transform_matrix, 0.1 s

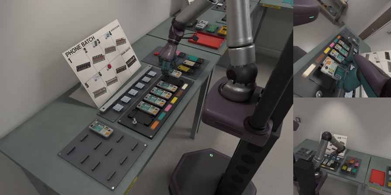R 405 -52 78, 2 0 -100, -2 100 0, 39, tips 14 20 124, 24 74 125, 7 74 125, -10 43 56, -22 42 51. Camera 5 819 737, 39 -64 -67, -85 -52 0
matrix: -1.000 -0.015 0.017 0.405 -0.015 1.000 -0.001 -0.052 -0.017 -0.002 -1.000 0.078; gripper: 0.039; thumb: 0.014 0.020 0.124; index: 0.024 0.074 0.125; middle: 0.007 0.074 0.125; ring: -0.010 0.043 0.056; little: -0.022 0.042 0.051

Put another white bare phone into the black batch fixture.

matrix: -1.000 -0.015 0.015 0.402 -0.015 1.000 -0.005 -0.071 -0.015 -0.006 -1.000 0.059; gripper: 0.024; thumb: 0.016 0.045 0.117; index: 0.022 0.060 0.122; middle: 0.006 0.061 0.121
